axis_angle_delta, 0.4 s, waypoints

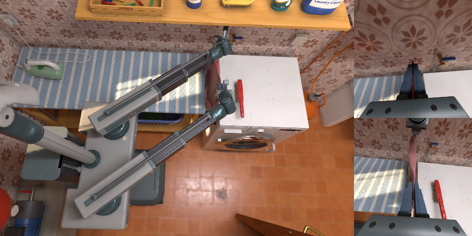R 600 442 292, 1 78 -63, 100 0 1, 5. L 596 767 293, -1 78 -62, 100 1 -1, 4. Camera 347 -144 1400, 1 33 -95, 100 3 2

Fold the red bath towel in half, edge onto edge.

right position: -0.1 -0.1 0.1; rotation: -0.89 -0.06 0.46 0.1; gripper: 0.0
left position: 0.1 0.0 0.0; gripper: 0.0
